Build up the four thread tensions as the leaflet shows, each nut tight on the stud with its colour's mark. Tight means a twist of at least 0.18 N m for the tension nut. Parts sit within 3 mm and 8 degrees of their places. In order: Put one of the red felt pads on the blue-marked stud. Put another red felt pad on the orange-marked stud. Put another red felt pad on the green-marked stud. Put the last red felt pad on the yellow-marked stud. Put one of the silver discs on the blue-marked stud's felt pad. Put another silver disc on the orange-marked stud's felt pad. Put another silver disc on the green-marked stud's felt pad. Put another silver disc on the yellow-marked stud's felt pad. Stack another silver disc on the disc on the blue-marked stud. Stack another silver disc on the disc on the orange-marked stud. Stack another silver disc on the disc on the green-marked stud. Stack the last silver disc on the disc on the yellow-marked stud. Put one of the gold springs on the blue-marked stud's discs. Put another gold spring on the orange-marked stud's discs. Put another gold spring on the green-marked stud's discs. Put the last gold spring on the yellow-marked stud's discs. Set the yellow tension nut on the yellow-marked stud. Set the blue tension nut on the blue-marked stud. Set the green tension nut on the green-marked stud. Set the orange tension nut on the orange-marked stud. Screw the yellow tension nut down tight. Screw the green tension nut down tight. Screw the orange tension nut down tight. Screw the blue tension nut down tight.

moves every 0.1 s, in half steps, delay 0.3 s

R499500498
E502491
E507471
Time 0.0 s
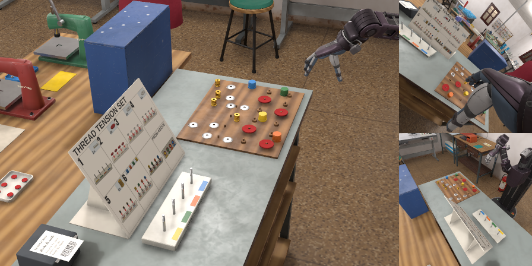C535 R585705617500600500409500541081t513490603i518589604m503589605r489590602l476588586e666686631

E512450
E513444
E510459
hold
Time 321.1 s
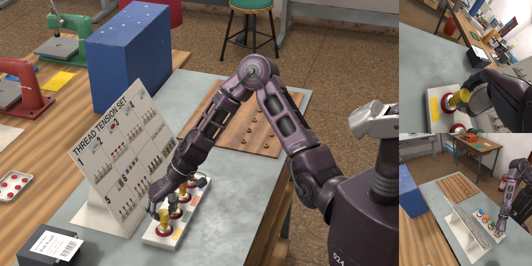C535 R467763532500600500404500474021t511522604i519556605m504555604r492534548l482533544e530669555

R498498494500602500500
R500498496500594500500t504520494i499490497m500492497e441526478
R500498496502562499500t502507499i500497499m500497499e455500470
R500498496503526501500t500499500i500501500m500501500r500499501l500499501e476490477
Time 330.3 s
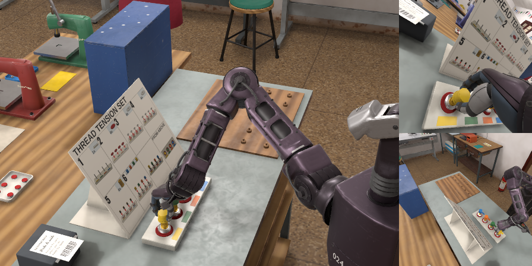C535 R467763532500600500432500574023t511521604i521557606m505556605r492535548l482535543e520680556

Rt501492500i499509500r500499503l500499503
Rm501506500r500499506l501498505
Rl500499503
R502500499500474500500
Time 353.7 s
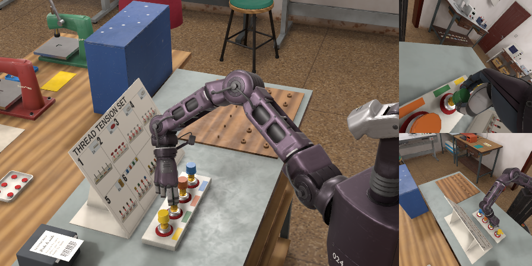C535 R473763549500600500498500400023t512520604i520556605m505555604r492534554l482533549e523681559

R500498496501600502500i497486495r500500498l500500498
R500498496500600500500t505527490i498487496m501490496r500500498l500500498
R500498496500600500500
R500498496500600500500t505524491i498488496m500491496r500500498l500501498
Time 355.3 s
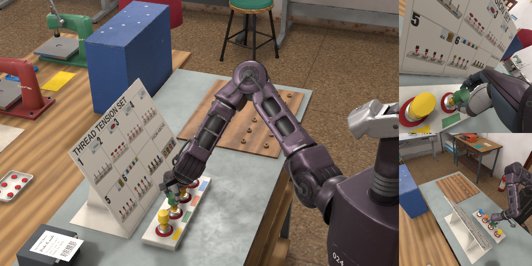C535 R474763549501600500457500590025t512520604i521558605m504557605r492535547l482534543e526676559

Rt500495500i499505500m501506500
R502500499500494500500m500501500l500500502
R501500497500454500500r500501503l500500503
R499498498498412501500r500501503
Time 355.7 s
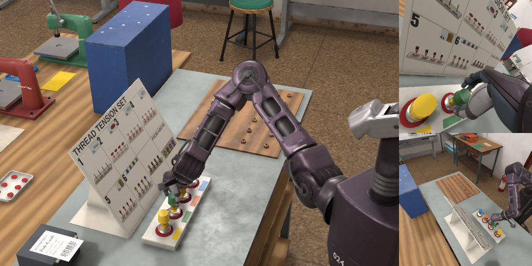C535 R473762549501600500457500590044t513511604i521568605m505567605r492533550l482533545e526676558

R502498499498392501500i500499500
R503498498500386500500l500500501e554474506
R502498496500386500500
R501498497500386500500l501500501
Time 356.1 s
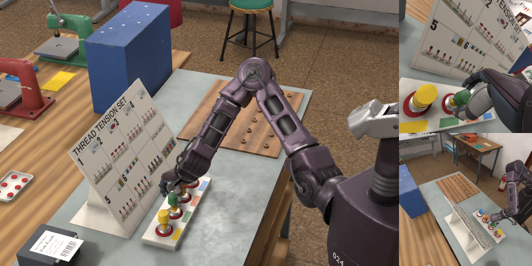C535 R473763549500600500431500572046t512510604i520569605m505568605r492534554l482533548e532673560

R499498498498386501500
R499500498498384501500
R501500497500386500500e463524502
R503500498500388500500
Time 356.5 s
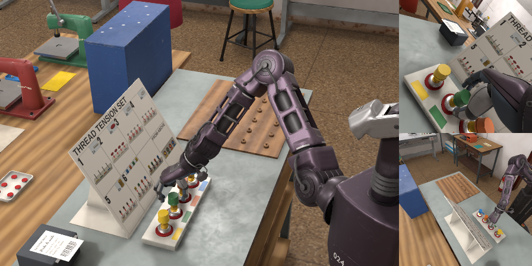C535 R473762549500600500401500487045t512510604i520568605m505568605r492534555l482533550e538668559

R503502498500388500500
R502500499500388500500
R499500498502388499500
R501500497501394497500t500506500i500494500m500495500
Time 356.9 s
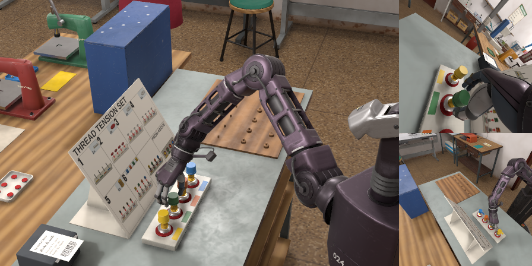C535 R473762548500600500436500424045t512510604i520568605m505568605r492534555l482533550e533672559

R501500497499430498500t500512500i500488500m500488500
R502500499500472500500t500512500i500488500m500488500
R503500498500492500500t500502500i500498500m500499500
R502498496500502500500t501511497i499495498m500497498r500500499l500500499
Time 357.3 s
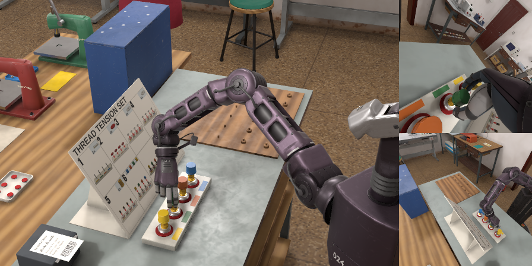C535 R473762548500600500511500401043t512511604i520566606m505567605r492534555l482533550e522683560

R501500497500536500500t503523493i499490497m500492497r500500497l500500498
R501500497500576500500t503526491i499488496m500489496
R502498496500596500500t504527490i498487496m500491497l500500498
R501498494500600500500t505528489i498486495m500491496r500500498l501500498
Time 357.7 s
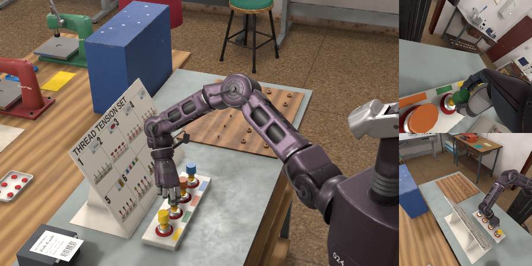C535 R473762549500600500524500403026t512519604i520557605m505559605r492534555l482533550e520685560

R500498496500602500500r500500498
R500498496500602500500r500500498l500500498
R501498494500600500500t507528489i498487496r500500498l500500498
R500498496500602500500
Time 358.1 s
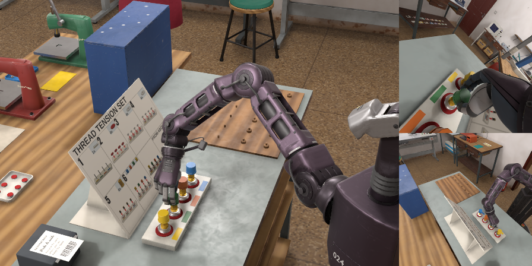C535 R473763549500600500463500407021t510522604i520556605m505555604r492534552l482533547e529676560

R500498496500602500500r500500498l500501498
R500498496500600500500
R498498494500600500500
R498498494500602500500r500501499l500501499
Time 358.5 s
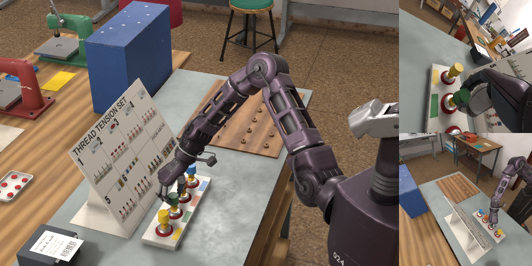C535 R473763549500600500410500457021t510522604i520556605m505555603r492534549l482533545e537669559

R498498494500602500500e471520502
R498498494503600501500
R498498494503600501500
R500500496500594500500t506522493i498490497m499493498r499501500e445532492
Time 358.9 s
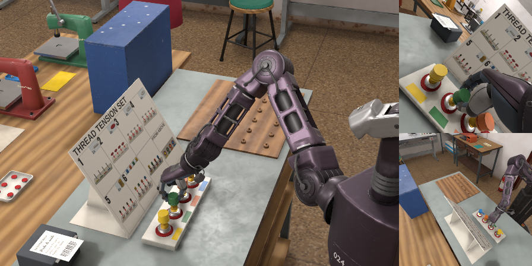C535 R473763549500600499404500529021t510522604i520556605m505556603r492534548l482534543e539670561

R500498496500562500500t502507498i499496499m500497499r500501500
R500498496500528500500t500499500i500501500m500501500r500499500
Rt500496500i500503500m501503500r500499500
Rt501495500i500504500m500504500
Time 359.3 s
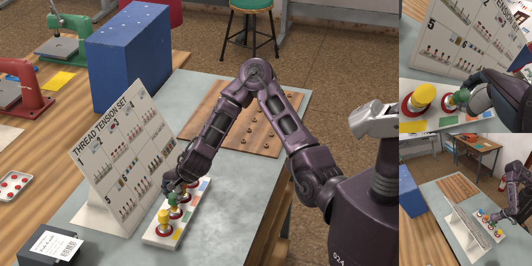C535 R474763549500600500452500588022t510522604i520556605m505556604r492535547l482535543e527677559

Rt502488500i500511500m500512501r500500503l500499503
R499500498t502491500i500509500m500510501r500499503
R499500498t502495501m500505501r500501504l500498505
R501500497500492500500r500500504l500500503
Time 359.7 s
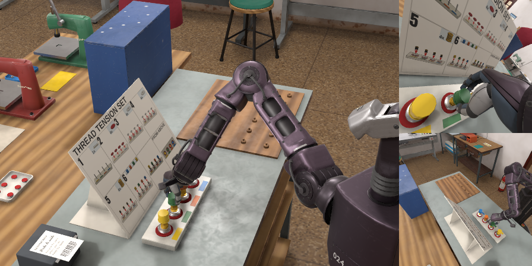C535 R474763549500600500457500590031t510517604i520561605m505561604r492535548l482535543e527677559

R501498497500454500500l500500502
R500498500500412500500r500499503l500500501
R502498499501392502500r500500502l500500501
R503498498500388500500
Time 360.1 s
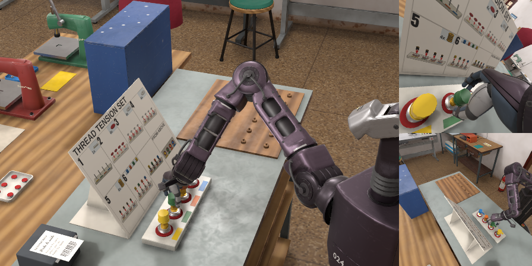C535 R473763549500600500455500589046t512510605i520568605m505568605r492535552l482533548e527677559

R501498497500386500500r500500501l501499502e534474495
R499498498500386500500l501499501
R501500497500388500500
R502498499500388500500
